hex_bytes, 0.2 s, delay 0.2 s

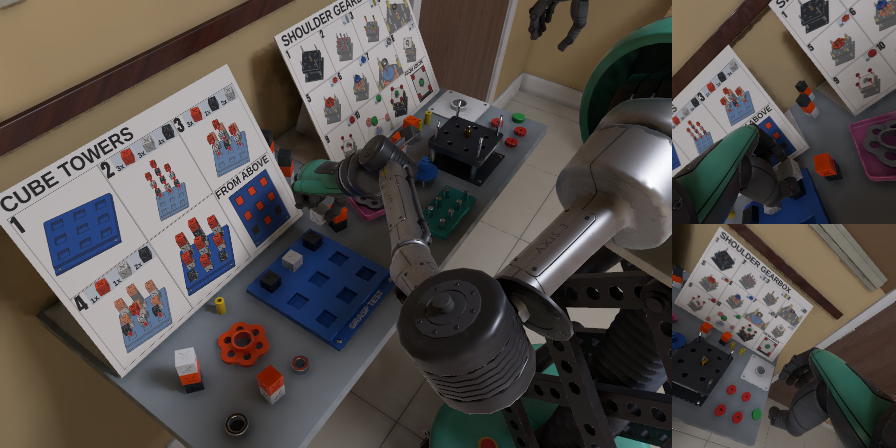R 415 485 987, -7 100 7, -74 -10 66, 40, tips 15 19 124, 21 74 125, 4 74 125, -12 75 122, -27 77 109. L -22 638 668, -12 99 10, 79 16 -59, 11, tips 15 -27 124, 15 -62 125, 6 -45 63, -10 -43 56, -22 -42 51. Camera 1519, 1 71 70, 100 -1 0

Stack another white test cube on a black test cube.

8008018008008008009468008008008008008008008008008008008008008008007F18108337F97FB7F7FFF800800800800800800800800800800800800800800800
